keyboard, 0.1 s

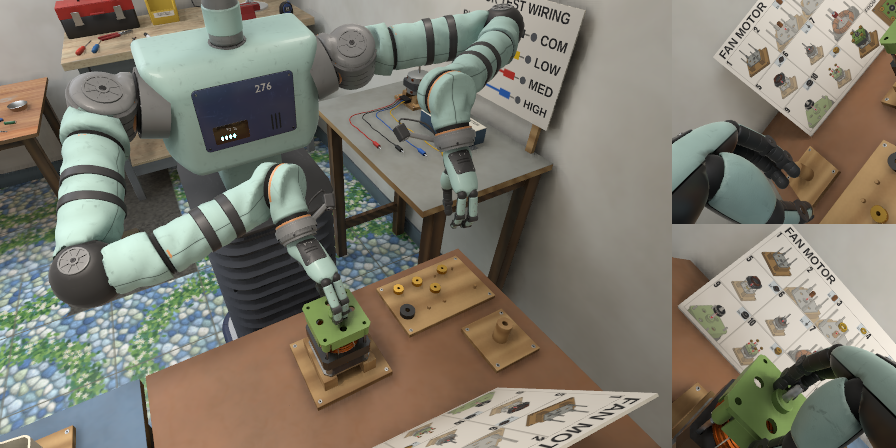R -33 523 402, 12 97 -20, 43 -24 -87, 46, tips 12 11 104, 20 68 106, 5 71 105. L 180 463 537, 0 100 0, -29 0 96, 21, tips 13 -22 105, 20 -55 105, 5 -56 106. Base. Camera 664, -3 66 75, 100 5 0

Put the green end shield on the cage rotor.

R> f2 x15
